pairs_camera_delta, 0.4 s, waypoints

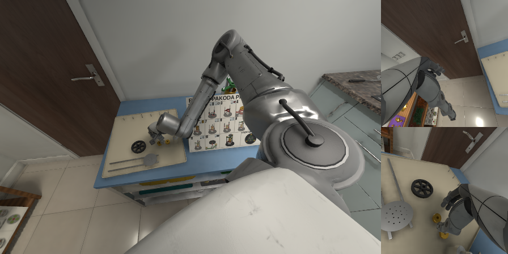R -179 68 704, 0 63 77, -73 -53 44, 42, tips 14 22 134, 25 80 135, 6 80 135, -11 44 71. L -560 -25 246, 0 64 77, 57 63 -52, 104, tips 9 10 133, 25 -112 135, 7 -113 135, -11 -113 131. Base. Head -35 50. Camera 640, 0 -64 -77

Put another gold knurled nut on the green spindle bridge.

R: position x=+2 y=+21 z=+22 rotation rx=-0.1 ry=-0.6 rz=-0.1 grip=-1 thumb thumb_x=+0 thumb_y=+0 thumb_z=+0 ring ring_x=+0 ring_y=+0 ring_z=-1 | L: position x=+0 y=+0 z=+0 | base forward=+0 left=+0 turn_left=+0.0 | head pan=+0.1 tilt=+0.0
